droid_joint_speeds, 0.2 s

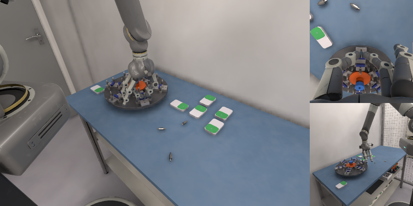R joints 32 39 8 118 -21 28 -140, 477 -198 117, -1 0 -100, -49 87 0, 5, tips 0 -15 175, 30 99 175, 0 13 177, -30 94 176. Torso joints 940. Base. Camera -147 -376 556, 78 16 -61, 17 -98 -5

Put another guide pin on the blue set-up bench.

[-0.06, -0.12, -0.19, 0.01, -0.17, 0.45, -0.01, 1.00, 0.000, 0.000, 0.000, 0.000, 0.000, 0.000, 0.000, 0.000, 0.000, 0.000, 0.000, 0.000, -0.001, 0.000, 0.000, 0.00]
